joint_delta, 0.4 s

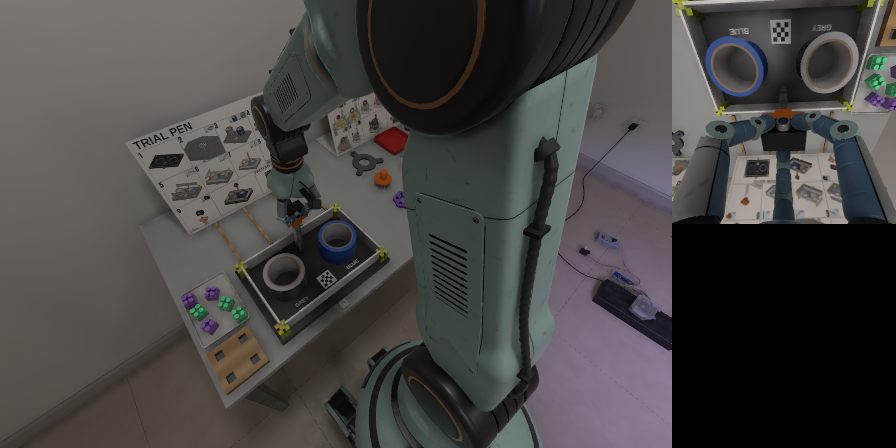R joints 3 9 115 2 46 -62, 411 -22 207, 4 1 -100, 53 85 3, 29, tips 0 -20 145, 18 8 144, -25 13 147. Torso joints 270. Base. Camera 30 163 710, 46 -38 -80, -63 -78 0

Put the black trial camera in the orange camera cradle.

R500500501500498500499t500499500i501500500m499501500 B500500500
